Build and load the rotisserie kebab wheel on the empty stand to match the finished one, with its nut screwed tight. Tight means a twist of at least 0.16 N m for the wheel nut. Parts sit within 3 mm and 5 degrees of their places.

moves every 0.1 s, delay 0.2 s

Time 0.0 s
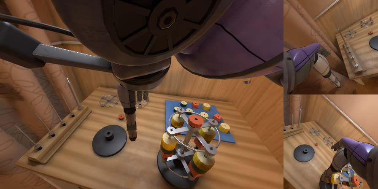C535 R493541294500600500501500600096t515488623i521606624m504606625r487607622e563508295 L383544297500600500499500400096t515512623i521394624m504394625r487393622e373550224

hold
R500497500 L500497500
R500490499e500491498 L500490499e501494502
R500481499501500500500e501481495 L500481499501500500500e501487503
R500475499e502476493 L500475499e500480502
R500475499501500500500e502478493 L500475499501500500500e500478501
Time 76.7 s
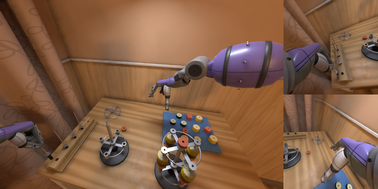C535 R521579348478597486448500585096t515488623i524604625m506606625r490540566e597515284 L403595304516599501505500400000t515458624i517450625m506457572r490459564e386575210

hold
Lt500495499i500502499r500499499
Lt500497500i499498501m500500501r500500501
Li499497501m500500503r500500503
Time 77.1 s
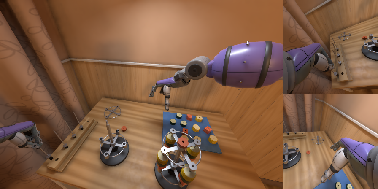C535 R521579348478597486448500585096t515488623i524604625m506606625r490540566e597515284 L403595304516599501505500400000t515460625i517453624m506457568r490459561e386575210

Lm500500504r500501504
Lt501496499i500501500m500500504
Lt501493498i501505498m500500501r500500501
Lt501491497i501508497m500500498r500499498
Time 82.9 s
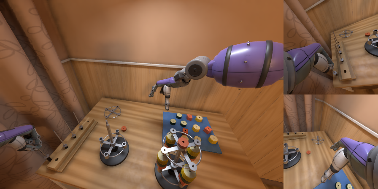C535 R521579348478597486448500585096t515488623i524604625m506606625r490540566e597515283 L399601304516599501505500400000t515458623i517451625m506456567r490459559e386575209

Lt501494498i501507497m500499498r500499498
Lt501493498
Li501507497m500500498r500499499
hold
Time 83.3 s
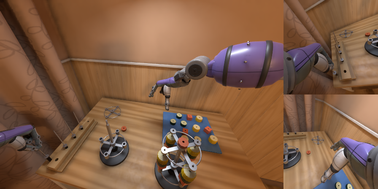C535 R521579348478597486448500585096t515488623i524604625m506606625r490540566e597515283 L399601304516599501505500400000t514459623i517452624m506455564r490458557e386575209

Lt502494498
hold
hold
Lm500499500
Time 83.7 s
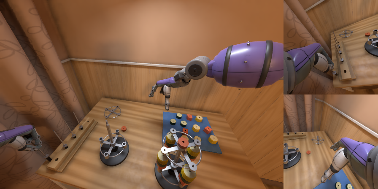C535 R521579348478597486448500585096t515488623i524604625m506606625r490540566e597515283 L399601304516599501505500400000t514458623i517452624m506455563r490457556e386575209

hold
hold
L500497500
L500494500t502497499i501504499m500501502r500501501
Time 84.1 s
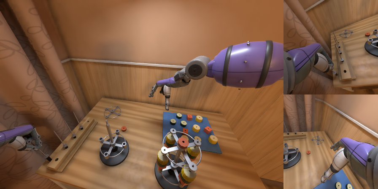C535 R521579348478597486448500585096t515488623i524604625m506606625r490540566e597515283 L399601304516599501505500400000t514458623i517452624m506455563r490457556e386575209

L500493500t501504500i499495500m500502507r500501505
L500494500t501510501i498488501m500500508r500501505
L500491500t501510501i498487500m500500509r500502507
L500487500t500507501i499490501m500500505r500502506
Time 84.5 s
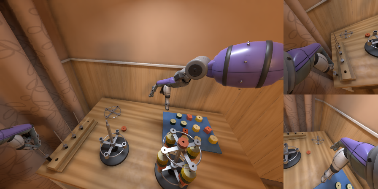C535 R521579348478597486448500585096t515488623i524604625m506606625r490540566e597515283 L399599304516599501505500400000t514460623i517450625m506456567r490458559e386574209

L500484500m500501503
L500481501
L502478502
L505479504
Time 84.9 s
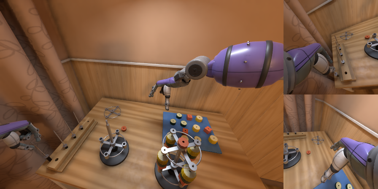C535 R521579348478597486448500585096t515488623i524604625m506606625r490540566e597515283 L399593304515599501505500400007t515469624i516438626m506456574r490460566e384572211

L510485511
L514493516
L517497519
L518500520
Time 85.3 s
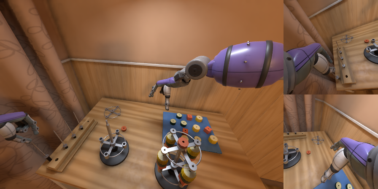C535 R521579348478597486448500585096t515488623i524604625m506606625r490540566e597515283 L402585308515599501505500400007t515469624i516438626m506456575r490460566e380566217

L515507516
L510514511
L506519506
L501521502
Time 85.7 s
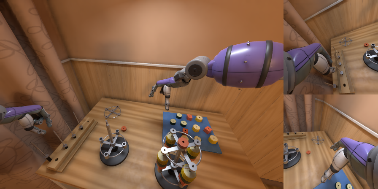C535 R521579348478597486448500585096t515488623i524604625m506606625r490540566e597515283 L409587315515599500505500400007t515469624i516438626m506456575r490460566e377560223

L500521500
L500519500
L500515500
L500513499e501501497
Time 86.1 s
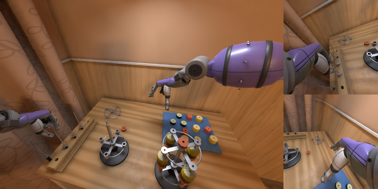C535 R521579348478597486448500585096t515488623i524604625m506606625r490540566e597515283 L410595316516599501505500400007t515469624i516438626m506456575r490460566e378562222

L500509500
L500506500
L501504500
hold
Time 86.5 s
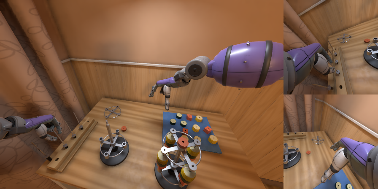C535 R521579348478597486448500585096t515488623i524604625m506606625r490540566e597515284 L410601316516599501505500400007t515469624i516438626m506456575r490460566e379563221

L500500500
hold
Lt500497500i500503500
L499500501t500495500i500506500
Lt500495500
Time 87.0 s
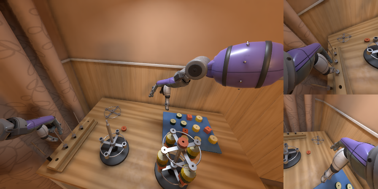C535 R521579348478597486448500585096t515488623i524604625m506606625r490540566e597515284 L410601316516599501505500400006t515469624i516438626m506456575r490460566e379563221

L500499501t500495500i501506500
Lt500495500i501506500
Lt500495500i501506500
Lt500497500i500504499
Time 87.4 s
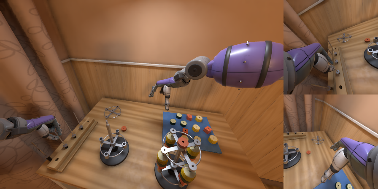C535 R521579348478597486448500585096t515488623i524604625m506606625r490540566e597515284 L410601317516599501505500400000t515463625i516445626m506457574r490460566e378563221

Lt501496498i501506498m500500499r500500499
Lt501491496i501509496m500500497r500500497
Lt501489496i502511496
Lm500500497r500500497
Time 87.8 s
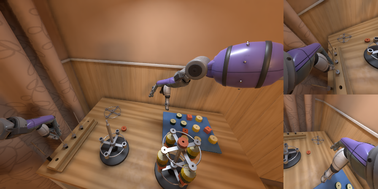C535 R521579348478597486448500585096t515488623i524604625m506606625r490540566e597515284 L410601317516599501505500400000t515462624i516448626m506456573r490460565e378563222

Lt501493498i501506498m500500497r500500497
Lt501496499i500504499m500500497r500500497
Lm500500497r500499498
hold
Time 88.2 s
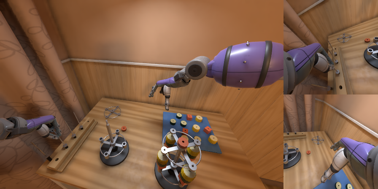C535 R521579348478597486448500585096t515488623i524604625m506606625r490540566e597515284 L410601317516599501505500400000t515461624i516447626m506456569r490460561e378563221

Li501505498
hold
hold
L500497500
L500494500
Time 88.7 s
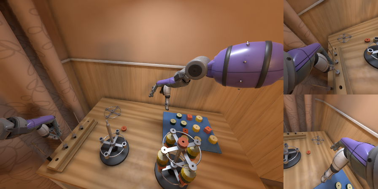C535 R521579348478597486448500585096t515488623i524604625m506606625r490540566e597515284 L410601317516599501505500400000t515462624i517447626m506456567r490459560e378563221

L500490500
L499487500
L499486500
L500486500
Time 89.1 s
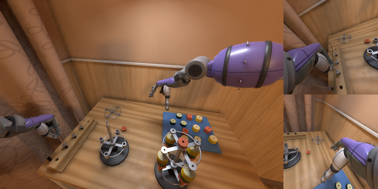C535 R521579348478597486448500585096t515488623i524604625m506606625r490540566e597515284 L410598317516599501505500400000t515462624i517447626m506456567r490459560e378562222

L500488500
L500490500
L500492500
L500494500
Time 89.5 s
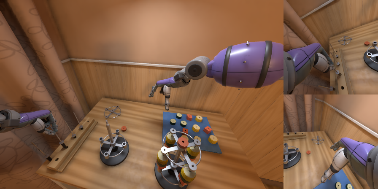C535 R521579348478597486448500585096t515488623i524604625m506606625r490540566e597515284 L410593317516599501505500400000t515462624i517447626m506456567r490459560e378561223

L500497500
hold
hold
L503498499500501500500
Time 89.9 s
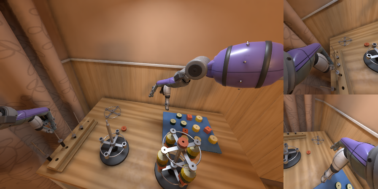C535 R521579348478597486448500585096t515488623i524604625m506606625r490540566e597515284 L410590317516599501505500400000t515462624i517447626m506456567r490459560e377560223

L506496499500502500500
L509494499500503500500
L512493499500504500500
L515491498500506500500
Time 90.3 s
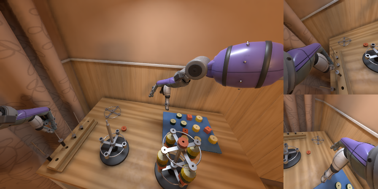C535 R521579348478597486448500585096t515488623i524604625m506606625r490540566e597515284 L411589316516599501503500400000t515462624i517447626m506456567r490459560e377559224

L518488496500507500500
L522486496500508500500t502495498i500503499m500500501
L525486497500509500500
L526487497500509499500
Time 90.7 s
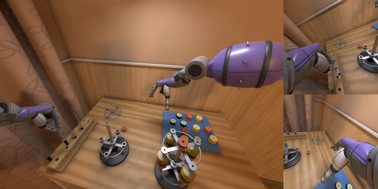C535 R521579348478597486448500585096t515488623i524604625m506606625r490540566e597515284 L417585315515599499495500400000t515462624i517447626m506456567r490459560e376556226

L526489497500510499500
L527491496500511500500
L527493495500511500500
L527494495500511499500
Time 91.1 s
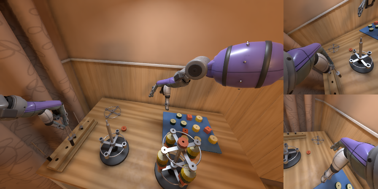C535 R521579348478597486448500585096t515488623i524604625m506606625r490540566e597515284 L429580314515599497481500402000t516461624i516447626m506456568r490459560e375547230

L526496496500511499500
L526497496500512500500t501496499i501505498
L526498497500512500500i501506498m500500499e506466516
L526499497500511499500t501495499e508471518
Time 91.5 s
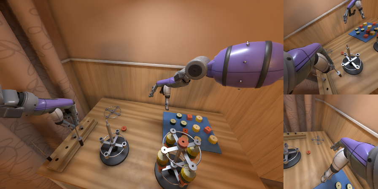C535 R521579348478597486448500585096t515488623i524604625m506606625r490540566e597515284 L442577311514599494463500407000t516461624i516447626m506456568r490459560e375527237

L527500497500511499500t501494498i501506498m500500498r500499499e510473519
L527499497500512499500e511473520
L526502496499512500500r500499499e511481521
L526498497501511499500m500499499r500500499
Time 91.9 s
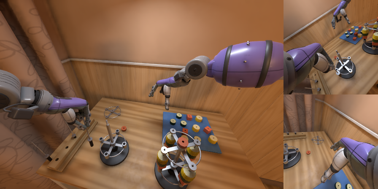C535 R521579348478597486448500585096t515488623i524604625m506606625r490540566e597516284 L453577310513599492447500415000t516461624i517447625m506456567r490458559e379515246

L526502497500511499500
L528498500501511499500
L529502502500510499500t500496499i500505499
L525503507501507498500i500504499m500501501r500500501
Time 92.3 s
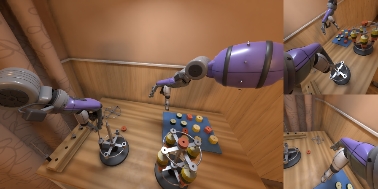C535 R521578347478597486448500585096t515488623i524604625m506606625r490540566e597515283 L465576308512599490433500426000t516461624i517448625m506455566r490458558e386506255

L522503511502505498500i501504499
L519504511502504498500t500497499i501505498m500500501
L518505509501504498500t500494499i501505498
L513507507
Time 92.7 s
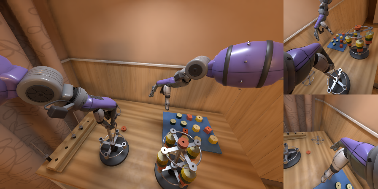C535 R521579348478597486448500585096t515488623i524604625m506606625r490540566e597515283 L476577311512599490425503434000t516460623i517452625m506456566r490458559e394502265

L507509504501501499500i500502499
L503509502t500495499i500499500m500500501r500500501
L500507500m500501503r500501502
L499503500500500500500t500496499i500499500m500501504r500501503
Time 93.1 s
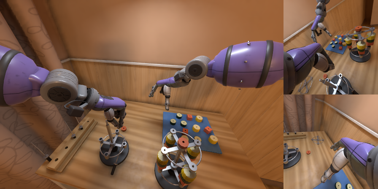C535 R521579348478597486448500585096t515488623i524604625m506606625r490540566e597515283 L481581314513599491423504436000t515460624i517453624m506456567r490458559e397502271

Li499498501m500500504r500501504
L500500500m500500503
Lm500500502r500500502
Lt501495499i501503499r500500501
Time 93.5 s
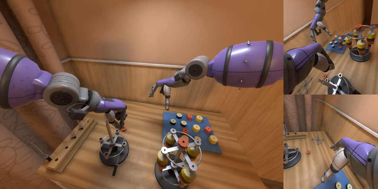C535 R521579348478597486448500585096t515488623i524604625m506606625r490540566e597515283 L481582314514599491423505436000t515460624i517451625m506456571r490459563e397502271

Lt501494498i501505498m500500499r500500499
Lt500496499i500503499m500500498r500500498
Lt500499500i499498500m500500499r500500499
Lm500500501r500500501
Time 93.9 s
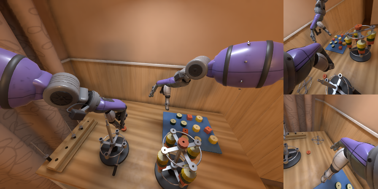C535 R521579348478597486448500585096t515488623i524604625m506606625r490540566e597515283 L481582314513599491423505436000t515459624i517451625m506457571r490459563e397502271

Lm500500502r500500502
Lm500500502r500500502
hold
Lm500500501r500500501
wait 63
L499496500t501499500i500497501
L497491500t501503500i499493501
L496485500t501507500i499489501
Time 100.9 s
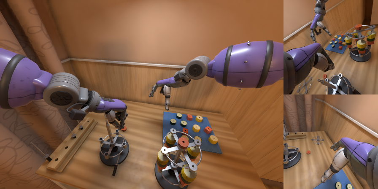C535 R521579348478597486448500585096t515488623i524604625m506606625r490540566e597515283 L481582314513599491423504436000t514460625i517451625m506457574r490459566e397502270

L495480501t500508500i498488501
L489479501500497500500i499493499
L481480502499494500500
L472487504499490501500
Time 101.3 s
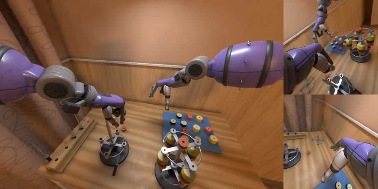C535 R521579348478597486448500585096t515488623i524604625m506606625r490540566e597515283 L479576314513599491423505436001t515465625i516441626m506457574r490459566e395503267

L465495505499486501500
L462499505499484501500
L462501504499484501500
L462501504499484501500
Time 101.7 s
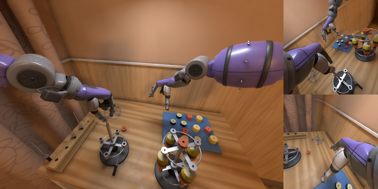C535 R521579348478597486448500585096t515488623i524604625m506606625r490540566e597515283 L466570316515599492436503423005t515468625i516439625m506457574r490459566e386506254

L462501505499484501500
L461502506499484501500
L460504507499484502500
L460508508499484502500
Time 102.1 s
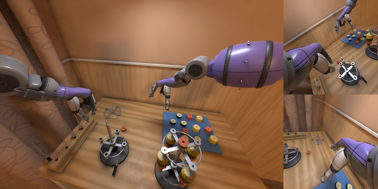C535 R521579348478597486448500585096t515488623i524604625m506606625r490540566e597515283 L449571318516599494457502410005t515468625i516439625m506457574r490459566e379514243

L460511509499484501500
L461514511500484501500
L464517513500486501500
L465519514500487501500
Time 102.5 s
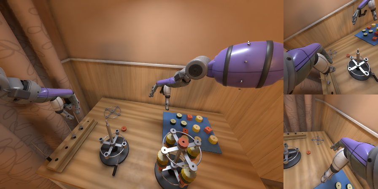C535 R521579348478597486448500585096t515488623i524604625m506606625r490540566e597515283 L432574322516599497479500402005t515468625i515439625m506457574r490459566e375526237

L466520513500487501500
L471524511500489501500
L479527508500492501500
L488528504500495501500
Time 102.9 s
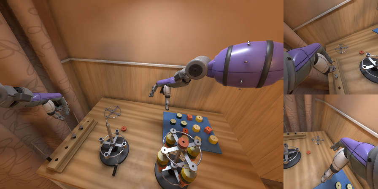C535 R521579348478597486448500585096t515488623i524604625m506606625r490540566e597515283 L417583328516599500499500400005t515468625i515439625m506457574r490459566e375531236

L497527501
L500524501
L500519501
L500515500
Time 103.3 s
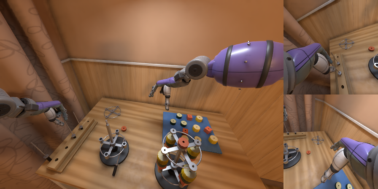C535 R521579348478597486448500585096t515488623i524604625m506606625r490540566e597515283 L412595329515599500505499400005t515468625i515439625m506457574r490459566e375529239

L501510500
L501505500
hold
hold
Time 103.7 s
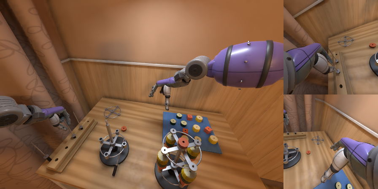C535 R521579348478597486448500585096t515488623i524604625m506606625r490540566e597515283 L412601329515599501505500400005t515468625i515439625m506457574r490459566e376527241

hold
Lt500493499i500505500
hold
L500500501t500494500i501505500
Lt500496500i501505500
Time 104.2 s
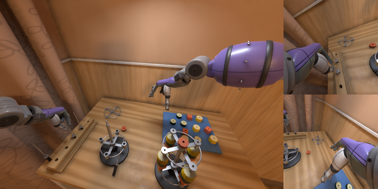C535 R521579348478597486448500585096t515488623i524604625m506606625r490540566e597515283 L413601329515599501505500400000t515464624i516441626m506457574r490459566e376528241

L500500500t500496500i501505500
Lt500498499i500503499
Lt501493497i501507497m500500499r500500499
Lt501488495i502511495m500500497r500500497
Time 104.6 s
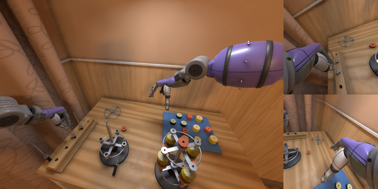C535 R521579348478597486448500585096t515488623i524604625m506606625r490540566e597515283 L413601329515599501505500400000t515461625i516445626m506457574r490459566e376527241

Lt501487495i502512495
Lm500500497r500500497
Lt502488496m500500497r500500497
Lm500500497
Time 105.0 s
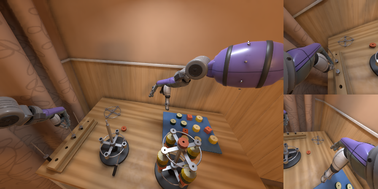C535 R521579348478597486448500585096t515488623i524604625m506606625r490540566e597515283 L413601329515599501505500400000t514460624i516446625m506457571r490459563e376527241

Lm500500497r500500497
hold
Lm500500497r500499497
hold
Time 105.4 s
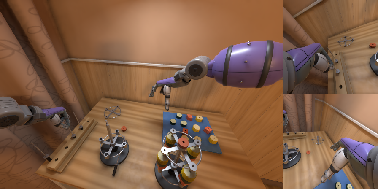C535 R521579348478597486448500585096t515488623i524604625m506606625r490540566e597515283 L413601329515599501505500400000t515460624i516446625m506456567r490459559e376527241

Lm500500497r500499498
hold
hold
L500497500t503488496m500499499r500499499
L500494500
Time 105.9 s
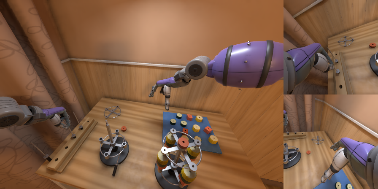C535 R521579348478597486448500585096t515488623i524604625m506606625r490540566e597515283 L413601329515599501505500400000t515460624i516446625m506456564r490458556e376527241

L500493500
L500494500
hold
hold
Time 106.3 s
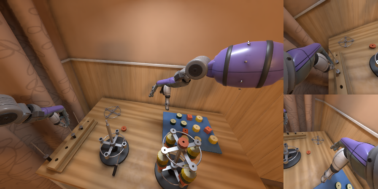C535 R521579348478597486448500585096t515488623i524604625m506606625r490540566e597515283 L412598330515599501505500400000t515460624i516446625m506455563r490457555e376528240

hold
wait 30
L500496500
L500492500
L500487500
